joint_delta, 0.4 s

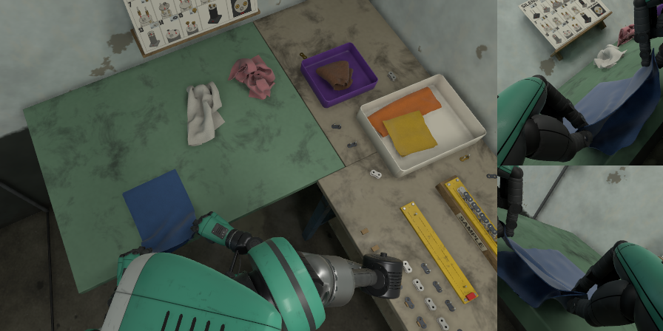R joints -28 53 -29 133 -54 -15 83, 313 -79 870, 47 38 -80, 68 43 60, 0, tips 15 39 125, 16 55 126, 6 45 63, -10 43 56, -22 42 51. L joints 3 67 -63 133 -63 -33 104, 311 75 866, 47 -37 -80, -69 42 -59, 0, tips 15 -42 124, 17 -53 126, 6 -45 63, -10 -43 56, -22 -42 51. Torso joints 312. Base. Camera -13 -105 2042, 35 -17 -92, -44 -90 0

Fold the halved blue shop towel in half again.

R315149702439335825409500t502516494i503484494m500500500r500500500l501499501 L445473482443258454652500t501488495i502514495m500500500r500500500l501501501 B500500500
